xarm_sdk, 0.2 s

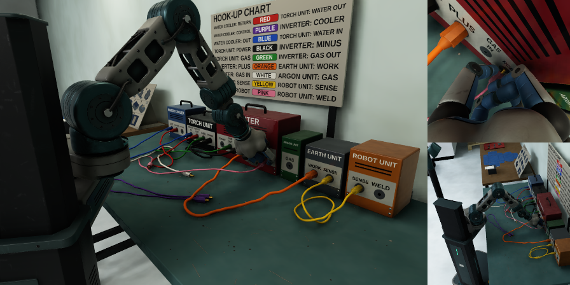R 265 -588 54, 38 -57 -73, -83 -56 0, 11, tips 0 -14 158, -13 0 129, 0 16 157, 23 0 97. Base. Camera -619 -305 391, 95 -11 -28, -13 -99 -2
arm.set_servo_cartesian([265.0, -588.2, 54.3, -179.7, -43.3, -56.4])
arm.set_gripper_position(59)
arm.move_thumb(0.0, -13.7, 158.4)
arm.move_index(-13.5, 0.0, 128.6)
arm.move_middle(0.0, 16.4, 157.3)
arm.move_ring(23.3, 0.0, 96.6)
base.move(0.0, 0.0, 0.0)

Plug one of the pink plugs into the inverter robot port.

arm.set_servo_cartesian([264.1, -588.4, 54.3, -179.7, -43.4, -56.4])
arm.set_gripper_position(0)
arm.move_thumb(0.0, -2.3, 152.7)
arm.move_index(-14.4, 0.0, 127.7)
arm.move_middle(0.0, 3.4, 150.9)
arm.move_ring(24.0, 0.0, 98.7)
